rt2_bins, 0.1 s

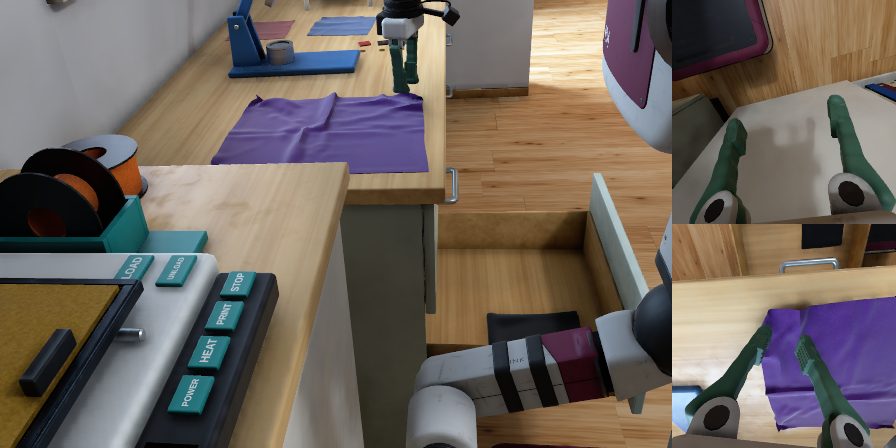R 351 -518 809, 0 -1 -100, 32 95 -1, 32. L 284 212 514, 0 0 -100, 0 100 0, 100. Camera 276 648 1239, 17 -83 -53, -99 -14 -9

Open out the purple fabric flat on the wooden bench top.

0 129 132 123 128 128 119 175 128 128 128 128 128 128 0
